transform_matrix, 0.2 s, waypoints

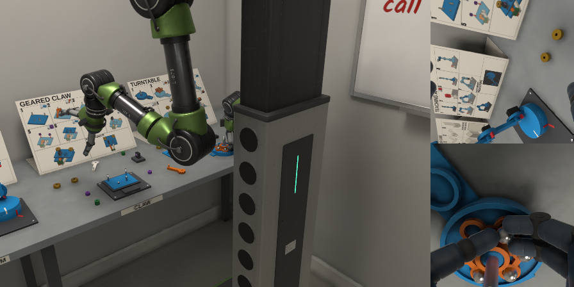R 385 -281 20, 0 0 -100, -85 52 0, 5, tips 0 -12 129, 12 9 130, -12 12 131. L 464 341 232, 80 21 -56, -54 -14 -83, 126, tips 0 75 145, 12 -74 147, -12 -74 147. Base. Camera -733 751 692, 70 -59 -39, -65 -76 -1
right matrix: -0.521 -0.854 0.001 0.385 -0.854 0.521 -0.001 -0.281 0.000 -0.002 -1.000 0.020; gripper: 0.005; thumb: 0.000 -0.012 0.129; index: 0.012 0.009 0.130; middle: -0.012 0.012 0.131
left matrix: 0.255 -0.540 0.802 0.464 -0.967 -0.142 0.212 0.341 -0.001 -0.830 -0.558 0.232; gripper: 0.126; thumb: 0.000 0.075 0.145; index: 0.012 -0.074 0.147; middle: -0.012 -0.074 0.147
base: 0.000 0.000 0.000

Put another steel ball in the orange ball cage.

right gripper: 0.000; thumb: 0.000 -0.010 0.128; index: 0.012 0.007 0.130; middle: -0.012 0.007 0.128
